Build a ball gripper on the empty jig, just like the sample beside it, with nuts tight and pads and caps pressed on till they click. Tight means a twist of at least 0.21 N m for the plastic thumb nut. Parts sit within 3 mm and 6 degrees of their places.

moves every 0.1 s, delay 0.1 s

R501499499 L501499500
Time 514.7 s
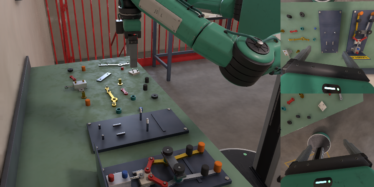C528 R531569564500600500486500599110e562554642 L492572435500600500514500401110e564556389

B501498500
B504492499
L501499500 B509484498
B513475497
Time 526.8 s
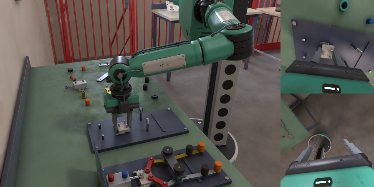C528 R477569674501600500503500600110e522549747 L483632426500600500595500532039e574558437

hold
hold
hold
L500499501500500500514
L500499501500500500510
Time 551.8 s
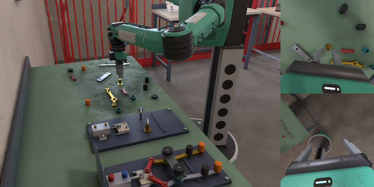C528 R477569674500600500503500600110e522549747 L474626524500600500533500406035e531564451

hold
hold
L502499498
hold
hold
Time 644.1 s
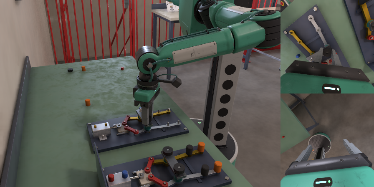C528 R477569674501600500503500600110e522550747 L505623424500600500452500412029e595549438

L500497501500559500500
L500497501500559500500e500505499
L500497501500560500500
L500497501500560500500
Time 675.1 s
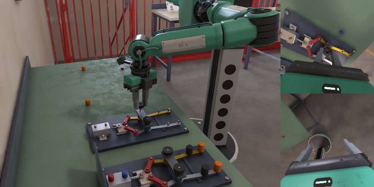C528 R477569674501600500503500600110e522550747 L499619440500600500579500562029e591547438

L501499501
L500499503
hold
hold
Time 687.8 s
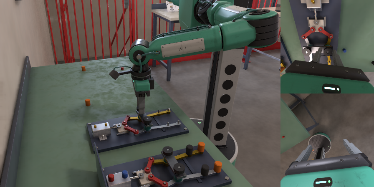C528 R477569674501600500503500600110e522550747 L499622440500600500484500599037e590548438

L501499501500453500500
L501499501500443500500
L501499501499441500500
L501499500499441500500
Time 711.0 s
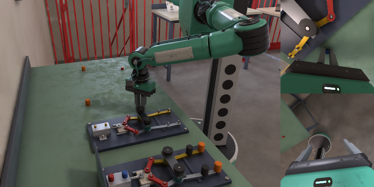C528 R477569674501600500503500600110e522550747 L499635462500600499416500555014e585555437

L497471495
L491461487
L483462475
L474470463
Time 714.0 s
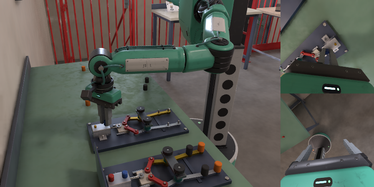C528 R477569674501600500503500600110e522550747 L470625421500600500416500554014e561570441

L501506501
L501507501
hold
L501506500
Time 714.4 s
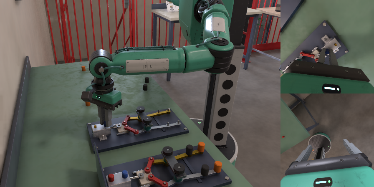C528 R477569674500600500503500600110e522550747 L470625421500600500416500554014e561571441

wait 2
L501504500
L501501500
L501498500
L501495500
hold
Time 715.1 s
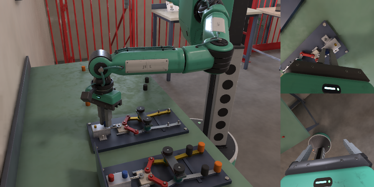C528 R477569674501600500503500600110e522550747 L470625421500600500416500554014e561571441

hold
hold
hold
L501500501
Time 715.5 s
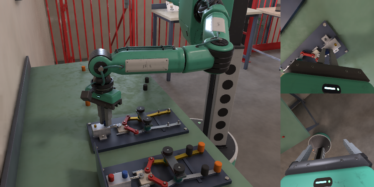C528 R477569674501600500503500600110e522550747 L470624421500600500416500554014e561570441

L501502501499500500515
L501502501499500500508
hold
hold
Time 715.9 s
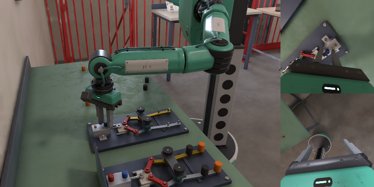C528 R477569674501600500503500600110e522550747 L470625421500600500416501554022e561571441

L501497501500500501515
L501486502
L501476507
L502476526
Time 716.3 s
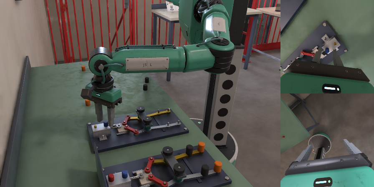C528 R477569674501600500503500600110e522550747 L470620422499600500416500554037e562569440

L502482547
L502490559
L503495564
L504498566
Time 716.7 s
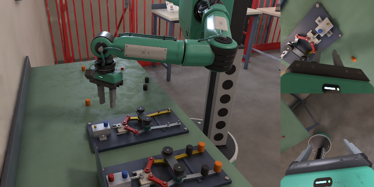C528 R477569674501600500503500600110e522550747 L470616442499600499416500554037e563569440

L504499567
L504500567e485508505
L505501568e480510507
L505500568e475514510
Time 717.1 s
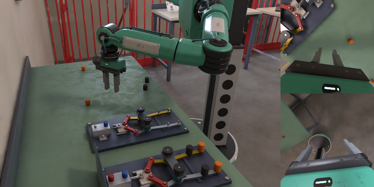C528 R477569674501600500503500600110e522550747 L471616470499600499416500554037e560571441

L504499568e470516513
L502498567
L502498569
L502500567
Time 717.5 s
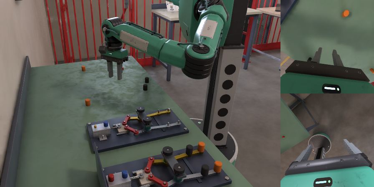C528 R477569674501600500503500600110e522549747 L472615503499600499416500554037e544579448

L503501565e460511524
L504500564e458498524
L504498564e456495528
L503498564e456491530
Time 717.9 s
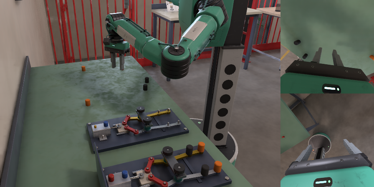C528 R477569674501600500503500600110e522549747 L472616528499600499416500554037e531581455

L502499565e455493536
L502502564e457497541
L504506562e461496542
L504514553e470501538
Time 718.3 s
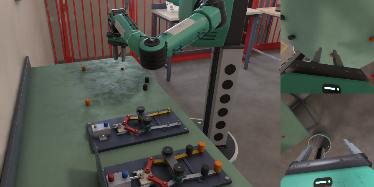C528 R477569674501600500503500600110e522550747 L472617559500600499416500554037e507578475

L503522541
L502526523
L501524508
L501515501
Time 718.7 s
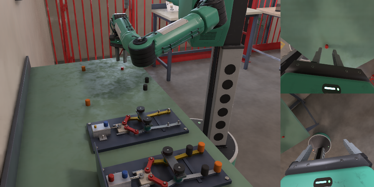C528 R477569674501600500503500600110e522549747 L473626571500600499416500554037e502582483

hold
hold
hold
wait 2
L501499497
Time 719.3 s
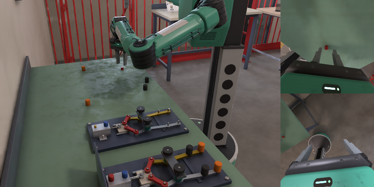C528 R477569674501600500503500600110e522549747 L473629571500600499416500554037e503584484

hold
hold
hold
L502505499
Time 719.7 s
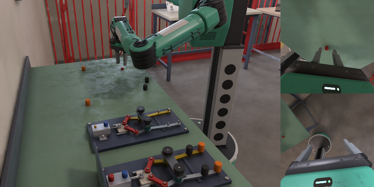C528 R477569674501600500503500600110e522549747 L473629571500600500416500554037e503584483

L502511499500501500500
L502513499
L502512499
L502510499
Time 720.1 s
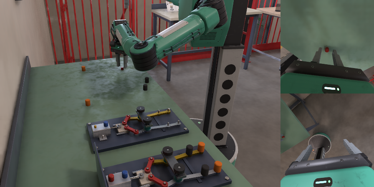C528 R477569674501600500503500600110e522549747 L473633571500600499416500555037e504586483

L501506499501500500463
L501502499
L501500499500500500500
hold
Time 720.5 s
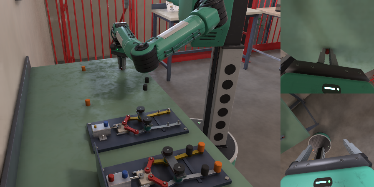C528 R477569674501600500503500600110e522549747 L473636570500600500416500555014e505587483

L501498500
L500488499
L500476496
L500464484
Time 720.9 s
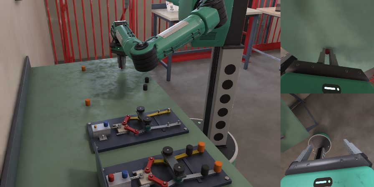C528 R477569674501600500503500600110e522550747 L473632570500600500416500555014e504586483

L499459470
L497464453
L496476442
L496488438
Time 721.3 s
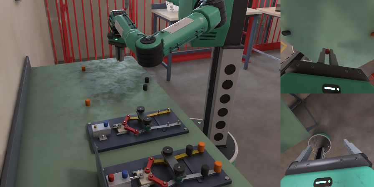C528 R477569674501600500503500600110e522549747 L472617555500600500416500554014e509578473

L495495436e537488463
L495499437e538488466
L494499437e538489470
L495499437e537491474
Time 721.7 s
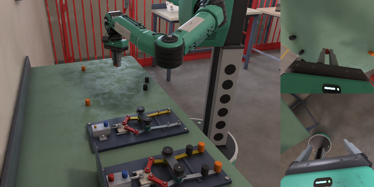C528 R477569674501600500503500600110e522550747 L470615528500600500416500555014e525572457

L495499437e535491478
L495498437e532491482
L495498436e530491485
L495498435e528492487
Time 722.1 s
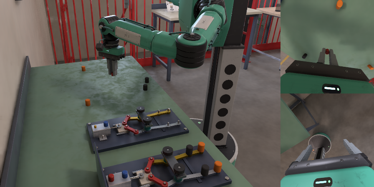C528 R477569674500600500503500600110e522550747 L468615500500600500416500555014e541568447

L495498435e524493490
L495499437e518494493
L495499436
L496499437
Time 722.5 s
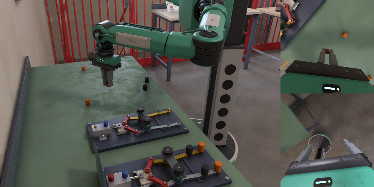C528 R477569674500600500503500600110e522549747 L466615472500600500416500555014e553565442

L495498438
L494499438
L492499438499499500500
L493499440
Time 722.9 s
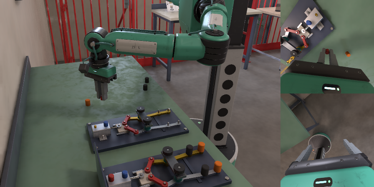C528 R477569674500600500503500600110e522550747 L464615445500600501416500554014e557564441

L495499442
L496503451e487499504
L496508462
L497513480
